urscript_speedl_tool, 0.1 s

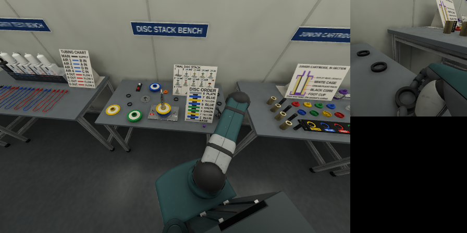R 423 850 697, -22 79 58, 93 0 36, 27, tips 17 18 108, 16 75 108, 6 44 70. Base. Camera 850, 0 79 62, 100 0 0

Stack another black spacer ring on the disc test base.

speedl(in_tool([0.060, -0.004, -0.090, 0.00, 0.00, 0.00]), a=5)
rq_move(226)
set_thumb([0.000, 0.000, 0.000])
set_index([0.000, 0.000, 0.000])
set_middle([0.000, 0.000, -0.010])
set_base([0.000, 0.000, 0.00])
